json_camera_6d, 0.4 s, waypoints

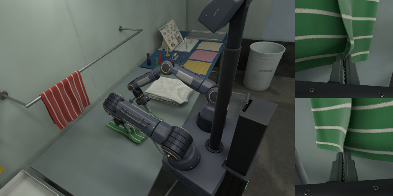R 16 96 1345, 52 83 20, -59 18 79, 2. L -124 222 1211, 53 82 21, 59 -18 -79, 3. Base. Camera 1772, -11 -78 -61
{"right": {"position": [0.016, 0.096, 1.345], "rotation": [-0.617, 0.534, -0.577, -0.586, 0.177, 0.791], "gripper": 0.002}, "left": {"position": [-0.124, 0.222, 1.211], "rotation": [0.613, -0.537, 0.580, 0.590, -0.177, -0.787], "gripper": 0.003}, "base": [0.000, 0.000, 0.000]}

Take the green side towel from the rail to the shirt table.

{"right": {"position": [0.003, 0.107, 1.367], "rotation": [-0.616, 0.536, -0.576, -0.511, 0.284, 0.811], "gripper": 0.000}, "left": {"position": [-0.138, 0.233, 1.233], "rotation": [0.614, -0.536, 0.579, 0.514, -0.285, -0.809], "gripper": 0.000}, "base": [0.000, 0.000, 0.000]}
